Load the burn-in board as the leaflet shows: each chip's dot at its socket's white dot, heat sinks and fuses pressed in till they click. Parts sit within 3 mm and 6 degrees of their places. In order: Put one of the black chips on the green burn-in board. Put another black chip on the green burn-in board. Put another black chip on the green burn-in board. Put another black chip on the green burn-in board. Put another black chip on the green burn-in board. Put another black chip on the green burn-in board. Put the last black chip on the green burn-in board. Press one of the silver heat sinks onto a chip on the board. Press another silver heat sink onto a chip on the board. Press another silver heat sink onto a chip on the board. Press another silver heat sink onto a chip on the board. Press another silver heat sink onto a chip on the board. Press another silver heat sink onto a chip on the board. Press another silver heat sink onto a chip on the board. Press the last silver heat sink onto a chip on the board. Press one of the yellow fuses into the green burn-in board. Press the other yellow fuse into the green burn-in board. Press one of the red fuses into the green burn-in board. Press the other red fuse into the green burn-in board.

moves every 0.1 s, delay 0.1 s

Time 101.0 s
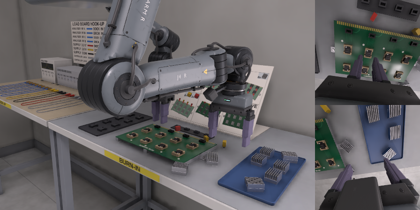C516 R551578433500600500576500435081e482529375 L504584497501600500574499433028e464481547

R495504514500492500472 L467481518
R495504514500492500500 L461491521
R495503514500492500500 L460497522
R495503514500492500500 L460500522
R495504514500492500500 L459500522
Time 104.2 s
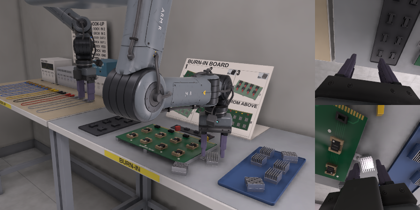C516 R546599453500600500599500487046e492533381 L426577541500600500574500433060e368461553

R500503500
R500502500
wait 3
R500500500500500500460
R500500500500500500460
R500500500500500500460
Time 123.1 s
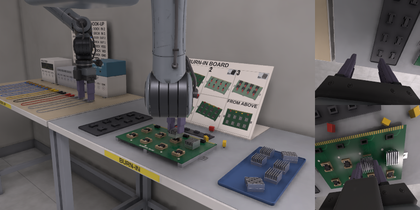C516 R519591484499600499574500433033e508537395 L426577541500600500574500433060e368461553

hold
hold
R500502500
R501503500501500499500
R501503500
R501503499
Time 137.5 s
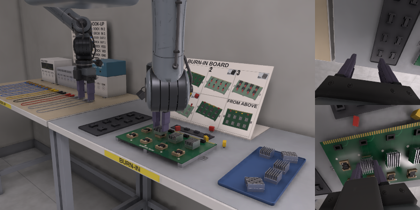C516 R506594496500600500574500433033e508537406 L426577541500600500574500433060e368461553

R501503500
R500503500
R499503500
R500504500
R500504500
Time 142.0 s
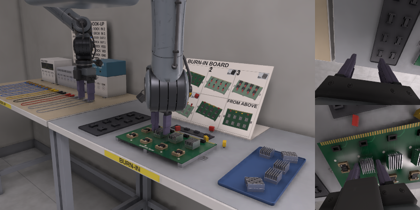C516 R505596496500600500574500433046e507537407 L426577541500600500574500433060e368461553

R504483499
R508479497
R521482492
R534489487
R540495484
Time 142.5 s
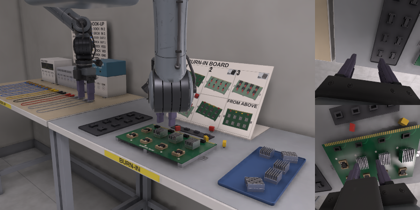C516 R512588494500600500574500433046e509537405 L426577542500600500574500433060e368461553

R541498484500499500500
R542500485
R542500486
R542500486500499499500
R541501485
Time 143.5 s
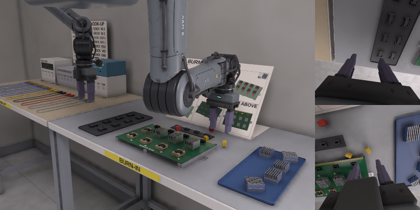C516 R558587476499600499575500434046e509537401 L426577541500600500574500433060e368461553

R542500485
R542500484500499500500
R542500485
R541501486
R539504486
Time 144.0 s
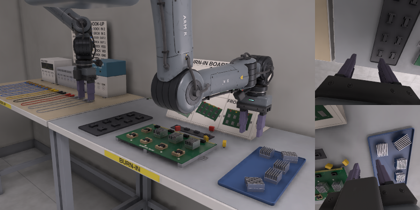C516 R581587467499600500576501436046e514536406 L426577541500600500574500433060e368461553

R529512489
R517518494
R506516497
R502510499500499499500
R501505500
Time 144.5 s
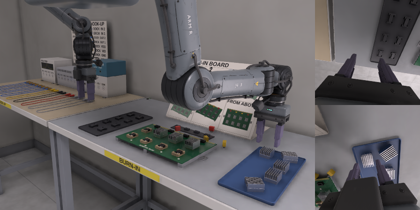C516 R592593463499600500577500436046e519535410 L426577541500600500574500433060e368461553

R500502500
hold
hold
R499503500
R499506500
R499507500
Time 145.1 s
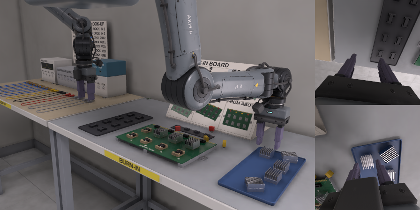C516 R592595463500600499577500436046e519535410 L426577541500600500574500433060e368461553

R500507500
R500508500
R500507500
R500506500
R501505500
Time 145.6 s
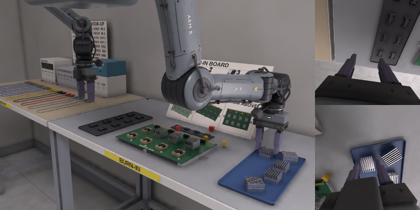C516 R592599463500600500577500436046e519535410 L426577541500600500574500433060e368461553

R500504500
R500502500
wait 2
R500500500500500500460
R500500500500500500460
R500500500500500500460
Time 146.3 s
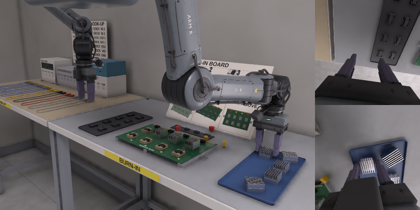C516 R592601463500600500577500436046e519535410 L426577541500600500574500433060e368461553

hold
R500500500500500500466
hold
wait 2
R500496500
R500491500
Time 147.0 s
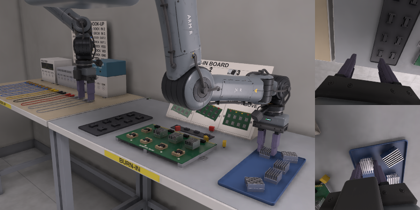C516 R592601463500600500577500436033e519535410 L426577541500600500574500433060e368461553

R500483500
R499476501
R489473505
R477474510500500500500
R466485514
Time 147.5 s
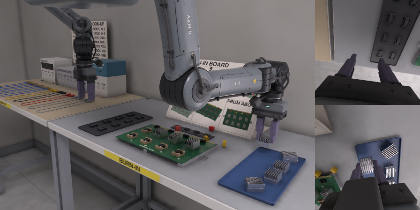C516 R589589465500600500577500436033e518536409 L426577541500600500574500433060e368461553

R461496517
R459500518
R459500518500501500500
R459501517
R459500518501501501500
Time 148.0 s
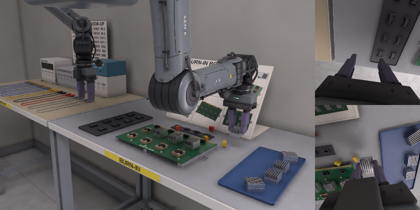C516 R567587474501600499576499435033e512537404 L426577541500600500574500433060e368461553

R459499518
R459499518
R459501517500501500500
R459500518
R459500519
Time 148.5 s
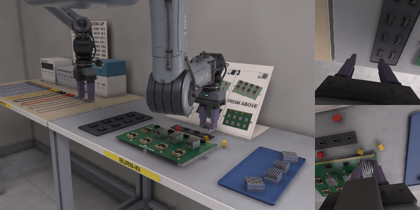C516 R545587485501600500575500434033e510537401 L426577541500600500574500433060e368461553

R459500519500501501500
R459500518
R459500518
R459500518500500500500
R459500518500501500500
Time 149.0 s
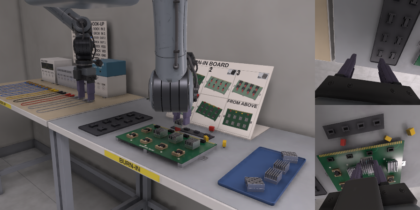C516 R522587495500600500575500434033e510537405 L426577541500600500574500433060e368461553

R459500518
R458500518
R459500518
R461501518
R470507514
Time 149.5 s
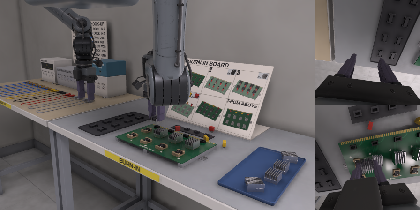C516 R499587505500600500574499433033e508536415 L426577541500600500574500433060e368461553

R480512509
R490512504
R497509501
hold
R500501500500501500500
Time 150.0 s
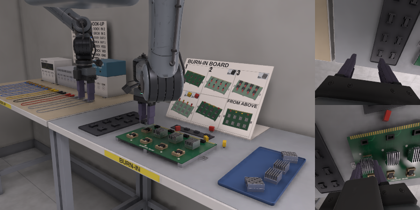C516 R492592509500600500574500433033e505535420 L426577541500600500574500433060e368461553

R500500500
hold
hold
R501502498
R501503497
R500504498500499501500
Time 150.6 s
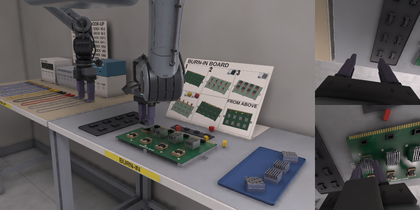C516 R492593508500600500574500432033e505535420 L426577541500600500574500433060e368461553

R500504500
R500503500
R500503500
R500503500
R500503500
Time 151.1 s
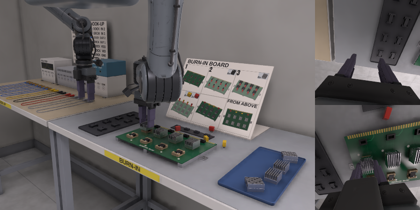C516 R492595508499600500574500433033e504535419 L426577541500600500574500433060e368461553

R500503500
R500504500
R500504500
R500503499
R500503499
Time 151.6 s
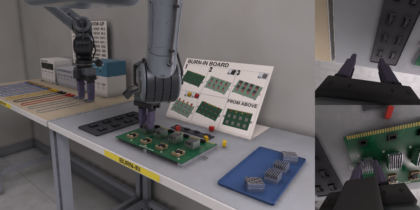C516 R492597508499600500574500433033e503535419 L426577541500600500574500433060e368461553

R500504500
R500505499
R500506499
hold
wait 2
R500505499
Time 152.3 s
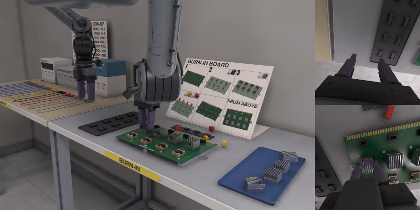C516 R492597508499600500574500433033e503535419 L426577541500600500574500433060e368461553

R500503499
R500502499
R500501499
R500500499
hold
hold
hold
hold
hold
hold
R500499499
hold
hold
hold
hold
hold
hold
R500500499
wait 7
R500500500500500500514
R500500500500500500513
hold
hold
R500500500
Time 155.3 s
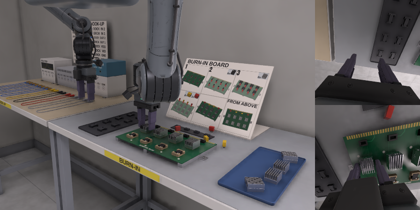C516 R492597508499600500574500433047e503535419 L426577541500600500574500433060e368461553

hold
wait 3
R500495500
R501489499
R503483498
R507479495
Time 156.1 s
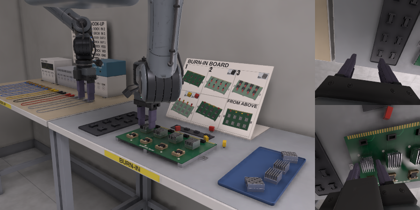C516 R492595508499600500574500433046e504535419 L426577541500600500574500433060e368461553

R519481488
R530487480
R536494476
R537499476
R537501476
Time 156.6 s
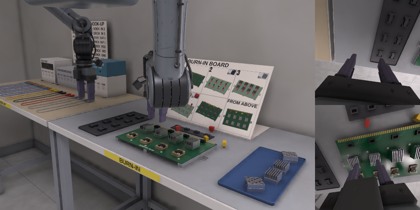C516 R504586500499600500574501433046e509536410 L426577541500600500574499433060e368461553

R538501475500499499500
R538501475
R537501475
R537501476
R538501476
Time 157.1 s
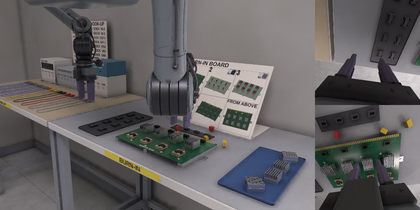C516 R524587486500600500575500434046e509537397 L426577541500600500574499433060e368461553

R538500476500499500500
R538501476
R537501476
R537500475
R537499475
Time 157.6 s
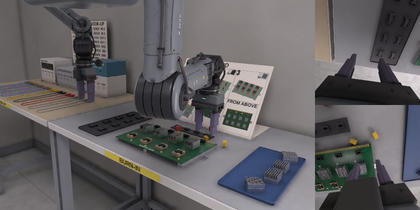C516 R545587472499600501575501434046e504536392 L426577541500600500574500433060e368461553

R538499476
R538500477500499499500
R538500476
R537500475499499500500
R537500475
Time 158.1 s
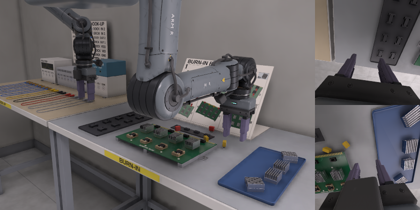C516 R566587458500600501576501435046e502536394 L426577541500600500574500433060e368461553

R538500476
R538500476
R537502476
R535505477500499499500
R526512483
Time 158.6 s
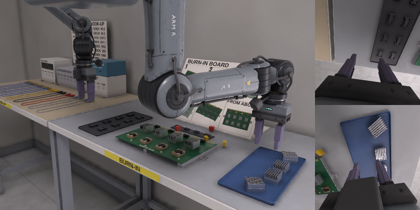C516 R586587445499600500577501436046e507537401 L426577541500600500574500433060e368461553

R515517490
R505516495
R501511499
hold
R500501500
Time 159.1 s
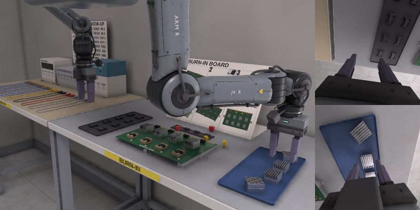C516 R594595439500600500577500436046e511537403 L426577541500600500574500433060e368461553

hold
hold
R500503500
R500505500
R500506500
R501507500
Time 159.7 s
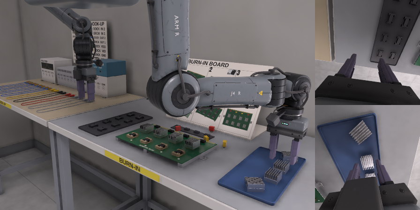C516 R594596439500600500577500436046e511537402 L426577541500600500574500433060e368461553

R500507500
R500506500
R500506500
R500505500
R500503500
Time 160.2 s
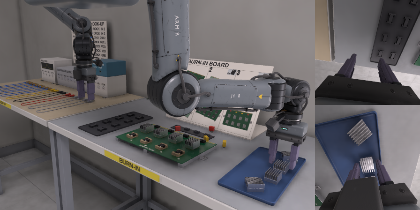C516 R594600439500600500577500436046e511537403 L426577541500600500574500433060e368461553

hold
hold
hold
R500500500499500500460
R500500500499500500460
R500500500500500500460
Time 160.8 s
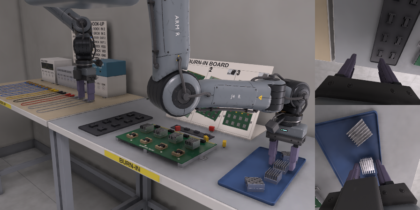C516 R594600439500600500577500436046e511537402 L426577541500600500574500433060e368461553

hold
hold
R500500500500500500467
hold
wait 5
R500496500
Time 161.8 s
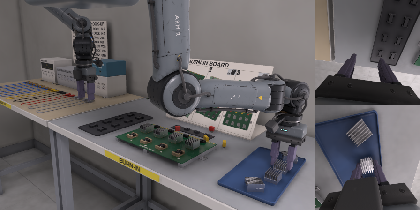C516 R594600439500600500577500436033e511537402 L426577541500600500574500433060e368461553

R500491500
R500482500
R498475501
R488473506
R475475512
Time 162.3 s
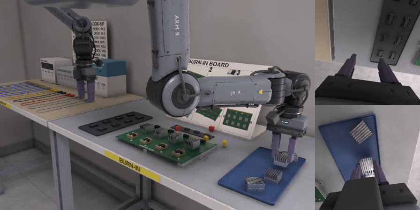C516 R593593439500600500577500436033e511537402 L426577541500600500574500433060e368461553

R464485516
R459496519
R457501520
R458500520
R458500519500501501500
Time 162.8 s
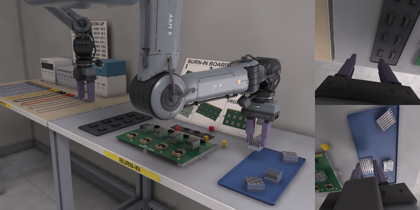C516 R574586449500600499577499436033e502537395 L426577541500600500574500433060e368461553

R457500519
R457500519
R458500519501501500500
R458500520
R457500521
